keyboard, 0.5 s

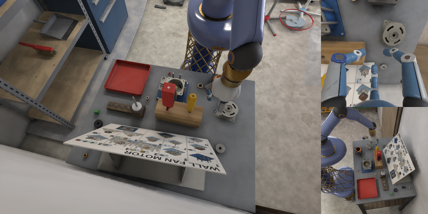R 187 565 281, 0 100 -1, 74 0 -68, 48, tips 0 -32 146, 27 16 146, -28 16 147. Base. Camera 688, -4 90 43, 100 5 0

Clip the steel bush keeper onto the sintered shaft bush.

> d17 f36 s108 e1
